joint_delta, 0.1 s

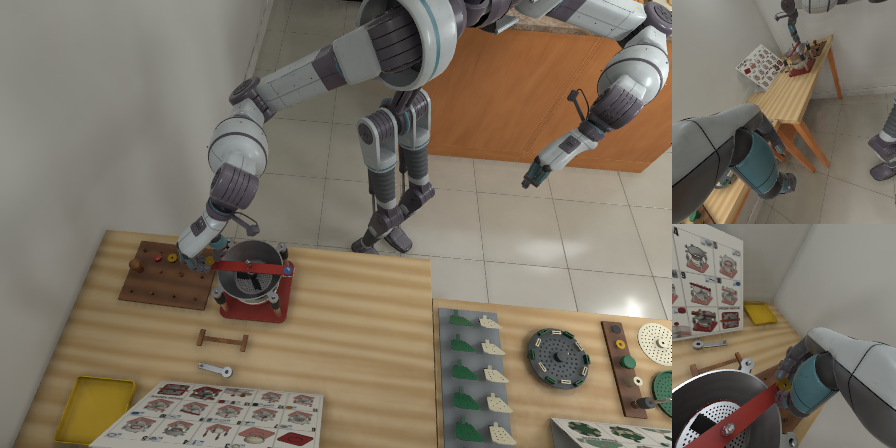R joints -37 25 74 124 25 -96 61, 44 -810 186, 1 -1 -100, -21 -98 1, 14, tips 19 40 152, 34 74 154, 9 75 154. L joints 76 52 -75 133 85 -60 -15, 414 23 225, -2 -2 -100, 2 100 -2, 23, tips 21 -28 153, 22 -88 154, 9 -54 93. Torso joints 546. Base. Camera 552 -855 1113, -36 34 -87, 64 77 3

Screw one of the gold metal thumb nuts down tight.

R500501499500500500500486t507527491i497488496m499488495 L500500500499501500499501t500500500i500500500m500500500 B500500500
